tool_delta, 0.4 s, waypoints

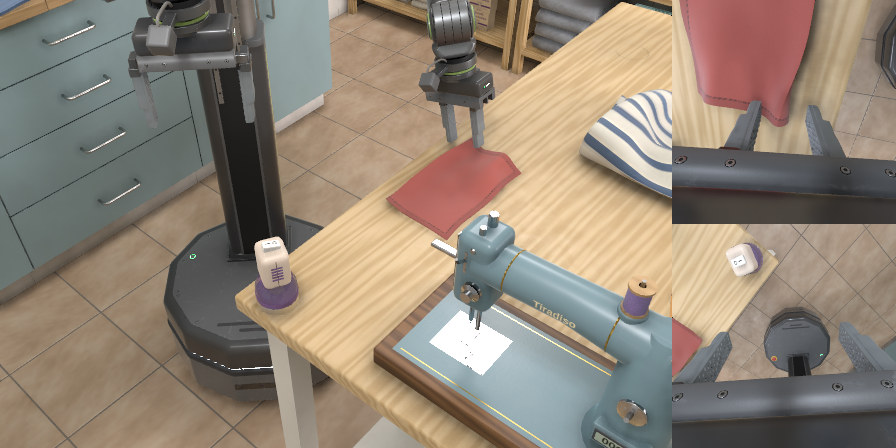R -187 474 739, 0 100 0, -100 0 -5, 110. L 200 723 1023, 17 98 -15, -73 22 65, 45. Camera 752, -3 67 74, 100 4 0

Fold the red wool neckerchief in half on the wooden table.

R500500500500500500500 L500502508500500500460
